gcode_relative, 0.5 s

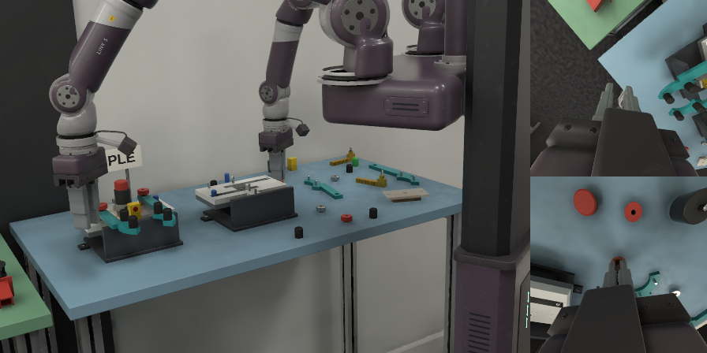R 482 -206 38, 1 0 -100, 5 -100 0, 7. L 445 480 141, 0 1 -100, 28 -96 -1, 21. Base. Camera -457 1250 527, 54 -80 -27, -84 -55 -5

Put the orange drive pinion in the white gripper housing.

T1 G91 G1 X-9.3 Y94.2 Z64.3 A0.1 B-0.3 C0.0 S0.0
